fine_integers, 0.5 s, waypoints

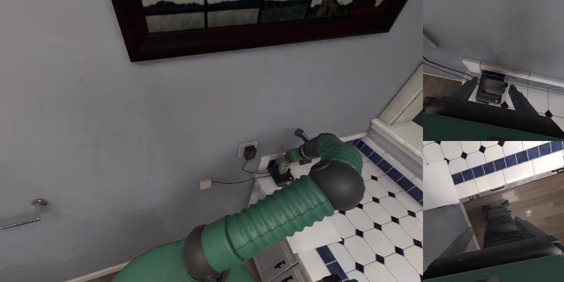R 312 23 239, 0 0 -100, 0 -100 0, 110. L 515 535 134, -2 47 -88, 100 6 0, 83. Base. Head 77 46. Camera 51 81 820, 15 68 -72, 98 -22 0
31152,2272,23896,31386,-1,-27,11000,51460,53516,13404,-18911,-20016,-4718,8272,0,0,0,13494,7997

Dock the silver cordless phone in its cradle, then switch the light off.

31142,2250,23899,31406,-1,-22,11000,51301,50672,17774,-19023,-19951,-4721,8272,-1,1,0,13488,7997
